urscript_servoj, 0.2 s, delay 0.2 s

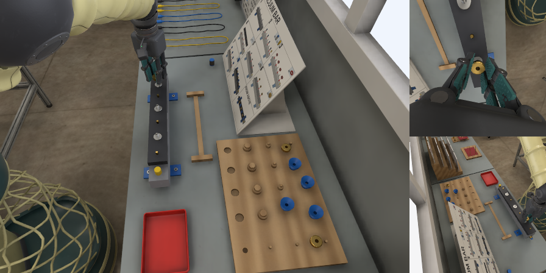R joints 131 22 48 105 -56 -61 -155, 703 -38 120, 0 0 -100, -57 82 0, 24. Torso joints 531. Camera 485 -692 668, 31 52 -80, 84 -54 -3
servoj([2.2793, 0.3914, 0.8292, 1.8394, -0.9743, -1.0724, -2.7039])
rq_move(200)
set_torso([0.531])

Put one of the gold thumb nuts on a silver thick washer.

servoj([2.2734, 0.3897, 0.8238, 1.8408, -0.9800, -1.0633, -2.7020])
rq_move(255)
